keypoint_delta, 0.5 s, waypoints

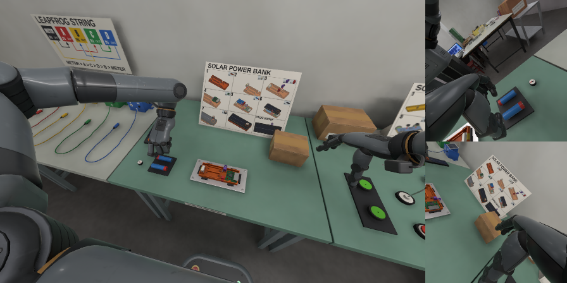R 346 353 240, 0 100 0, -13 0 99, 96, tips 17 -13 122, 29 106 123, 6 107 125, -18 107 121. L -189 457 374, 1 100 0, 25 -1 97, 22, tips 17 -20 107, 26 -73 109, 6 -44 75, -13 -40 66. Base. Camera 536, 0 74 68, 100 0 0

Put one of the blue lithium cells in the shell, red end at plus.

R500500500t500500500 L492502502498501505495500496t500500500i500499500m500500500r500500500 B500500500
